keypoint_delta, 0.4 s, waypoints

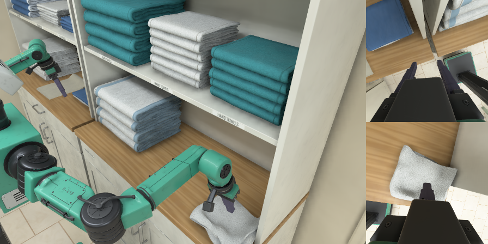R 151 713 597, 28 94 19, 77 -10 -63, 0. L -572 626 1221, 23 97 12, 48 -1 -88, 55. Camera 810, 0 55 84, 100 0 0

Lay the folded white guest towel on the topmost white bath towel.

R484540562480505495476509491 L500500500500500501500500501
